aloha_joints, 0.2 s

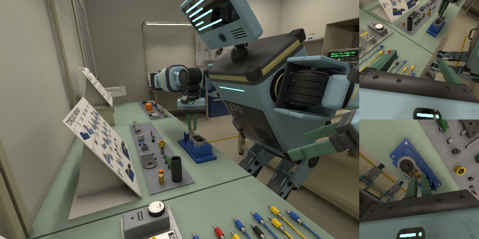R joints 124 18 -83 124 -85 95 42, 347 -25 114, 0 0 -100, 90 -44 0, 11. L joints 135 127 -88 128 140 -78 -64, 274 406 195, 34 -75 -58, -91 -41 0, 110. Torso joints 329. Base. Camera 631 651 368, -31 -91 -28, -94 34 -6
[2.351, 2.213, -1.539, 2.232, 2.450, -1.366, -1.115, 1.00, 2.161, 0.317, -1.444, 2.160, -1.477, 1.665, 0.735, 0.10, 0.329, 0.000, 0.000, 0.000]

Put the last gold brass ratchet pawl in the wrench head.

[2.351, 2.213, -1.539, 2.232, 2.450, -1.366, -1.116, 1.00, 2.152, 0.316, -1.452, 2.185, -1.484, 1.656, 0.818, 0.00, 0.329, 0.000, 0.000, 0.000]
